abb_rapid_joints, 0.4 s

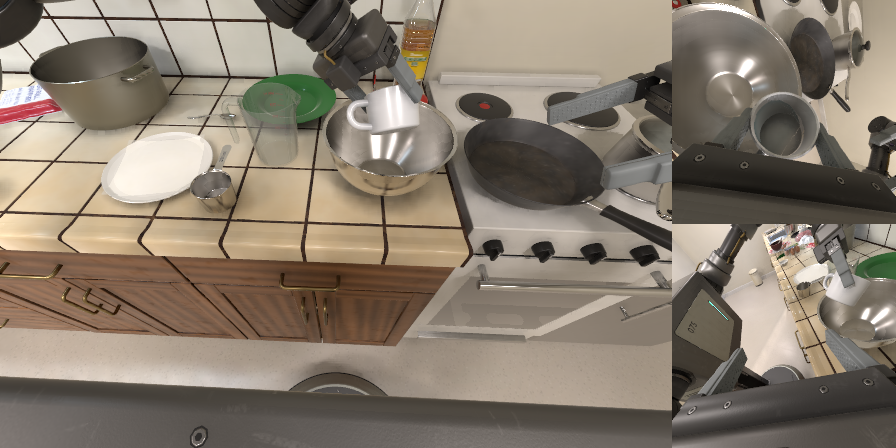R joints 69 69 -20 129 -62 47 -76, 364 -237 275, 2 89 -45, 99 -9 -13, 110. L joints 115 17 -97 93 -42 24 -23, 547 -66 207, 7 -68 -73, -49 -66 57, 81. Torso joints 668. Camera 124 3 445, 59 3 -81, 4 -100 0
T_ROB_R: MoveAbsJ [68.9,68.9,-19.5,129.3,-62.1,47.4,-76.1], vmax, fine, tool0;
T_ROB_R: g_MoveTo 110.0;
T_ROB_L: MoveAbsJ [115.0,17.0,-97.0,93.0,-42.0,23.5,-23.3], vmax, fine, tool0;
T_ROB_L: g_MoveTo 81.5;
Set_torso [668.4];

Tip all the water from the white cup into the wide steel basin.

T_ROB_R: MoveAbsJ [68.8,68.9,-19.5,129.4,-62.1,47.4,-76.0], vmax, fine, tool0;
T_ROB_L: MoveAbsJ [109.1,17.2,-92.5,88.1,-41.9,29.4,-11.9], vmax, fine, tool0;
T_ROB_L: g_MoveTo 71.8;
